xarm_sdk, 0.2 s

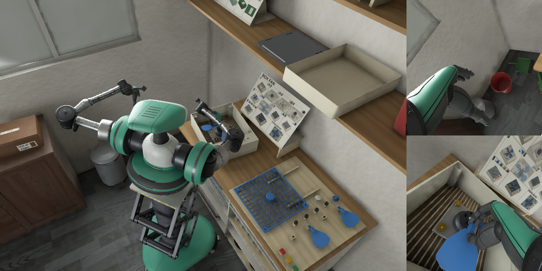R 570 -39 902, 0 1 -100, 76 -65 -1, 22, tips 15 28 124, 24 65 125, 6 66 125, -10 43 56, -22 42 51. L 365 405 1095, 0 0 -100, -91 -42 0, 96, tips 15 12 123, 21 -106 124, 4 -106 125, -13 -107 122, -28 -104 102. Base. Camera -667 -554 2271, 60 29 -74, 43 -90 -1
right.set_servo_cartesian([570.1, -39.2, 901.8, -179.6, -0.1, 49.8])
right.set_gripper_position(199)
right.move_thumb(14.8, 27.7, 123.8)
right.move_index(23.8, 64.6, 124.6)
right.move_middle(6.4, 65.7, 125.2)
right.move_ring(-10.1, 43.4, 55.9)
right.move_little(-22.0, 42.0, 51.0)
left.set_servo_cartesian([365.4, 405.1, 1095.4, -179.8, 0.0, -64.9])
left.set_gripper_position(850)
left.move_thumb(15.1, 12.0, 123.1)
left.move_index(21.1, -105.7, 124.2)
left.move_middle(4.0, -106.2, 125.3)
left.move_ring(-12.5, -106.9, 121.5)
left.move_little(-28.1, -104.4, 102.2)
base.move(0.0, 0.0, 0.0)

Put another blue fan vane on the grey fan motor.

right.set_servo_cartesian([571.8, -41.5, 899.4, -179.0, 0.3, 52.3])
right.set_gripper_position(61)
right.move_thumb(14.3, 37.8, 121.1)
right.move_index(23.1, 61.8, 123.8)
right.move_middle(6.3, 58.1, 122.4)
right.move_ring(-9.9, 43.7, 55.4)
right.move_little(-21.6, 42.0, 51.0)
left.set_servo_cartesian([365.3, 404.8, 1095.6, -179.8, 0.1, -64.9])
base.move(0.0, -0.1, 0.0)
